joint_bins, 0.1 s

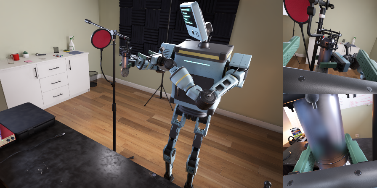R joints -51 25 77 129 -39 46 -65, 210 -513 455, 95 30 3, 30 -95 0, 52. L joints 72 -14 -69 103 -143 23 28, 221 -328 579, -9 -98 18, -100 9 0, 110. Torso joints 521. Camera 1320 334 855, -78 -47 -41, -54 84 6

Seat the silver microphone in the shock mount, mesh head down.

130 134 129 121 134 141 126 97 128 128 128 128 128 128 128 255 128
